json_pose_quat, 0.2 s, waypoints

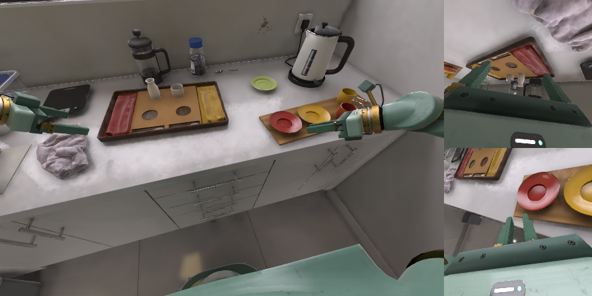R 457 -366 93, 53 57 -63, 52 -80 -29, 21. L 593 334 131, 44 -47 -77, 73 68 0, 109. Base. Head -12 52. Camera 167 -16 452, 60 -13 -79, -21 -98 0
{"right": {"position": [0.457, -0.366, 0.093], "rotation": [0.244, -0.880, -0.196, -0.358], "gripper": 0.021}, "left": {"position": [0.593, 0.334, 0.131], "rotation": [0.314, 0.376, 0.861, -0.136], "gripper": 0.109}, "base": [0.000, 0.000, 0.000], "head": [-0.209, 0.907]}

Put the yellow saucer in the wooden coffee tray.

{"right": {"position": [0.478, -0.369, 0.100], "rotation": [0.318, -0.862, 0.020, -0.394]}, "left": {"position": [0.592, 0.334, 0.131]}, "head": [-0.210, 0.907]}
